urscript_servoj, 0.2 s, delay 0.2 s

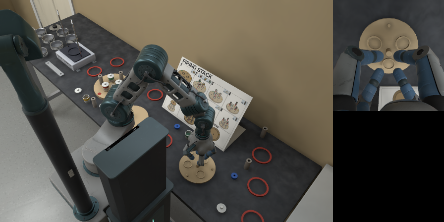R joints 69 82 25 119 0 36 -106, -177 -323 858, 0 0 -100, 71 -70 1, 34, tips 0 -26 157, 27 0 157, 0 26 158, -26 0 157. Torso joints 595. Base. Camera -548 265 1907, 47 -48 -74, -72 -70 0
servoj([1.2034, 1.4271, 0.4329, 2.0769, -0.0059, 0.6327, -1.8488])
rq_move(202)
set_thumb([0.000, -0.026, 0.157])
set_index([0.027, 0.000, 0.157])
set_middle([0.000, 0.026, 0.158])
set_ring([-0.026, 0.000, 0.157])
set_torso([0.595])
set_base([0.000, 0.000, 0.0000])

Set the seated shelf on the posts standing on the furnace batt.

servoj([1.2026, 1.4272, 0.4422, 2.0769, -0.0026, 0.6175, -1.8494])
set_middle([0.000, 0.027, 0.158])
set_base([0.000, 0.000, 0.0001])
